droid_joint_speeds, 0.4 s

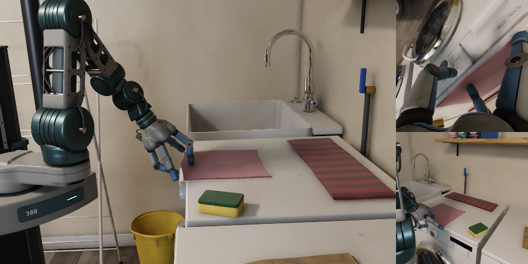R joints -29 -79 4 146 32 13 54, 283 402 4, 42 37 -83, 62 55 56, 37, tips 0 -28 157, 124 0 138, 0 28 158, -124 0 138. Torso joints 518. Camera 1127 -386 430, -67 69 -27, 72 69 -3

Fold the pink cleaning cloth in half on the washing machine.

[0.27, -0.48, 0.19, -0.06, 0.22, -0.12, 0.20, 0.79, 0.000, 0.000, 0.000, 0.000, 0.000, 0.000, 0.000, -0.003, -0.001, 0.000, 0.000, 0.000, -0.001]
